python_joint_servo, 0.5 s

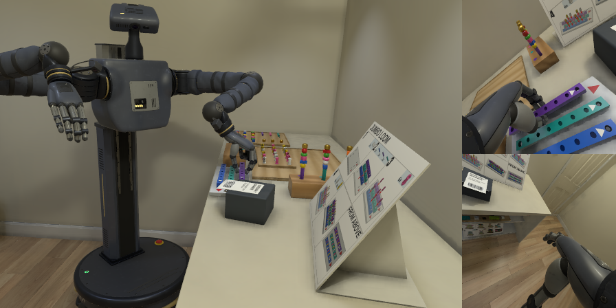R joints 67 97 -48 130 78 -77 46, 415 -400 207, 0 0 -100, 98 -18 0, 96, tips 15 -30 113, 21 123 113, 4 124 114, -13 124 110, -29 118 91. L joints 94 22 -107 100 58 -95 125, 558 101 47, 3 0 -100, -73 -68 -2, 16, tips 15 -30 125, 23 -61 125, 6 -61 125, -10 -41 63, -21 -40 57. Torso joints 605. Base. Camera 1311 -761 410, -66 70 -26, 72 69 4
right.servo_j([1.162, 1.689, -0.829, 2.262, 1.365, -1.338, 0.798])
right.gripper.move(0.096)
right.move_thumb(0.015, -0.030, 0.113)
right.move_index(0.021, 0.123, 0.113)
right.move_middle(0.004, 0.124, 0.114)
right.move_ring(-0.013, 0.124, 0.110)
right.move_little(-0.029, 0.118, 0.091)
left.servo_j([1.642, 0.381, -1.860, 1.753, 1.015, -1.650, 2.176])
left.gripper.move(0.016)
left.move_thumb(0.015, -0.030, 0.125)
left.move_index(0.023, -0.061, 0.125)
left.move_middle(0.006, -0.061, 0.125)
left.move_ring(-0.010, -0.041, 0.063)
left.move_little(-0.021, -0.040, 0.057)
torso.move(0.605)
base.move(0.000, 0.000, 0.000)

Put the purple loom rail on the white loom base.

right.move_thumb(0.015, -0.030, 0.112)
right.move_middle(0.004, 0.123, 0.114)
right.move_ring(-0.013, 0.124, 0.111)
right.move_little(-0.029, 0.120, 0.090)
left.servo_j([1.635, 0.379, -1.857, 1.746, 1.026, -1.649, 2.167])
left.gripper.move(0.012)
left.move_thumb(0.015, -0.033, 0.124)
left.move_index(0.023, -0.060, 0.125)
left.move_middle(0.006, -0.060, 0.125)
left.move_ring(-0.010, -0.041, 0.064)
left.move_little(-0.021, -0.040, 0.058)
